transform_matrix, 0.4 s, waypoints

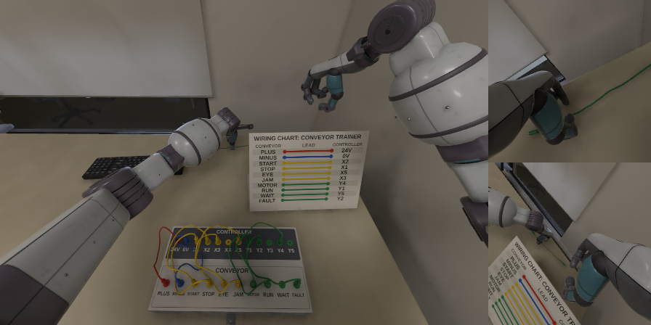R 751 -228 352, 1 0 -100, 89 45 0, 12, tips 24 35 134, 26 82 136, 9 54 93. L 973 64 12, 0 0 -100, -99 -15 0, 12, tips 24 -36 133, 26 -81 135, 9 -54 93. Base. Head 0 45. Camera 225 0 629, 71 0 -71, 0 -100 0
right matrix: -0.453 0.892 0.006 0.751 0.892 0.453 -0.003 -0.228 -0.005 0.004 -1.000 0.352; gripper: 0.012; thumb: 0.024 0.035 0.134; index: 0.026 0.082 0.136; middle: 0.009 0.054 0.093
left matrix: 0.151 -0.988 -0.003 0.973 -0.988 -0.151 0.001 0.064 -0.001 0.003 -1.000 0.012; gripper: 0.012; thumb: 0.024 -0.036 0.133; index: 0.026 -0.081 0.135; middle: 0.009 -0.054 0.093
base: 0.000 0.000 0.000
head: -0.001 0.787

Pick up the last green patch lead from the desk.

right matrix: -0.458 0.889 -0.004 0.751 0.889 0.458 0.007 -0.228 0.008 0.000 -1.000 0.351; gripper: 0.013; thumb: 0.024 0.035 0.133; middle: 0.009 0.054 0.092
left matrix: 0.151 -0.989 -0.003 0.968 -0.989 -0.151 -0.004 0.063 0.004 0.004 -1.000 0.002; gripper: 0.013; thumb: 0.024 -0.035 0.134
base: -0.001 0.000 0.000
